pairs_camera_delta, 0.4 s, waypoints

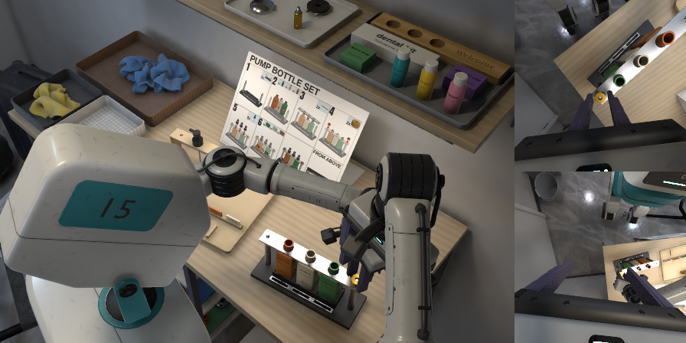R 184 181 850, 1 67 75, -54 -62 57, 128. L 224 240 1226, 2 67 75, -37 -69 62, 35. Base. Camera 1226, -1 -67 -74

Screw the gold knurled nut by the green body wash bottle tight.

L: position x=+1 y=+0 z=+0 rotation rx=-0.7 ry=-34.0 rz=-38.0 | base forward=+0 left=+0 turn_left=+0.0
